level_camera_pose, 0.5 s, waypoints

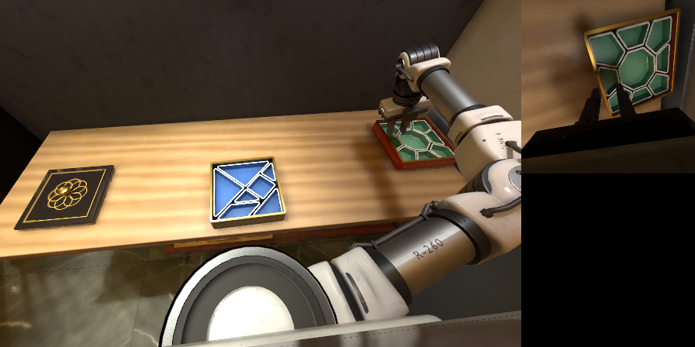R 422 460 501, 29 96 3, 95 -29 9, 28. Base. Head -6 54. Camera 547, 0 81 59, 100 0 0
R605615375529596503595471509028 B500500500 E500500

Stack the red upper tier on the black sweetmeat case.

R605631375529596503595470510028
